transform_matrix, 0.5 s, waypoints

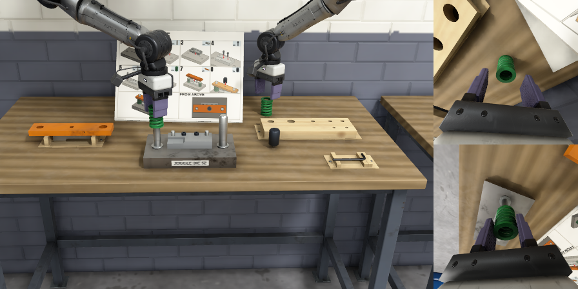R -11 -57 144, 0 -1 -100, -97 -26 1, 39. L -206 365 81, 0 0 -100, -93 -36 0, 62. Base. Camera 1181 -300 636, -85 30 -44, 32 95 2
right matrix: 0.262 -0.965 -0.005 -0.011 -0.965 -0.262 -0.006 -0.057 0.005 0.006 -1.000 0.144; gripper: 0.039
left matrix: 0.356 -0.935 -0.002 -0.206 -0.935 -0.356 -0.005 0.365 0.004 0.004 -1.000 0.081; gripper: 0.062
base: 0.000 0.000 0.000

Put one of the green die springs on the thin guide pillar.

right matrix: 0.263 -0.965 -0.006 -0.011 -0.965 -0.263 -0.005 -0.057 0.003 0.007 -1.000 0.092; gripper: 0.029
left matrix: 0.356 -0.934 0.000 -0.205 -0.934 -0.356 -0.002 0.366 0.002 0.001 -1.000 0.082
